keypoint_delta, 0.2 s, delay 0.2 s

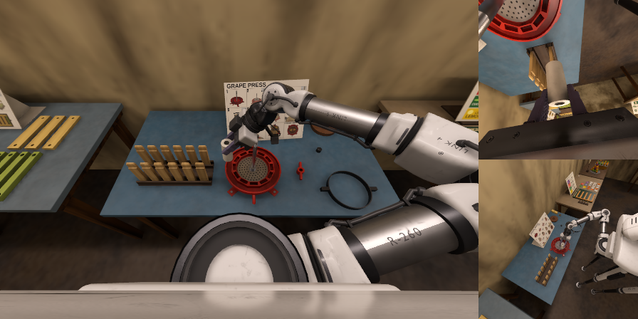R -41 418 351, -61 79 0, 0 0 -100, 34. Base. Head 0 54. Camera 1465, 0 81 58, 100 0 0

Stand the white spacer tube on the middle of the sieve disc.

R582429555499500490499499509
